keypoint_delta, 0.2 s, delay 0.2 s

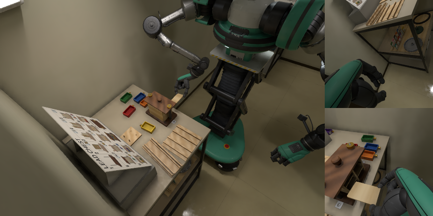R 35 775 726, -23 80 -56, -74 23 63, 25, tips 15 19 124, 15 74 125, 7 45 63, -10 42 56, -22 42 51. L 457 827 336, 0 100 0, 98 0 18, 13, tips 15 -33 124, 24 -61 125, 7 -61 125, -10 -40 66, -21 -39 60. Base. Camera 1672, -7 78 63, 100 9 0

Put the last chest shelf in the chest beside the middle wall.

R458502532497497501520495482t500511498i501488498m500500500r500500500l500500500 L500500500t500500500i501499500m500500500r500500500l500500500 B500500500
